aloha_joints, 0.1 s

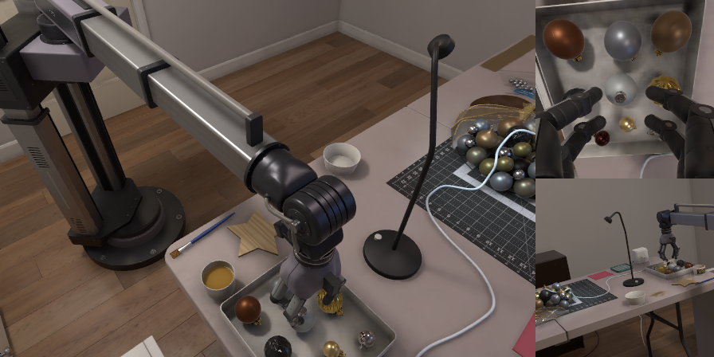R joints 44 279 283 0 -90 -86, 801 -722 90, 0 0 -100, 74 67 0, 45, tips 18 -31 146, 18 31 147, -18 31 147, -18 -30 147. Torso joints 745. Camera 773 -1036 701, -8 70 -71, 99 11 -1
[0.766, 0.279, 0.283, 0.000, -1.572, -1.498, 0.36, 0.018, -0.031, 0.146, 0.018, 0.031, 0.147, -0.018, 0.031, 0.147, -0.018, -0.030, 0.147, 0.745]

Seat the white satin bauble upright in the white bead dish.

[0.770, 0.279, 0.283, 0.000, -1.572, -1.503, 0.36, 0.018, -0.031, 0.146, 0.018, 0.031, 0.147, -0.018, 0.031, 0.147, -0.018, -0.031, 0.147, 0.745]
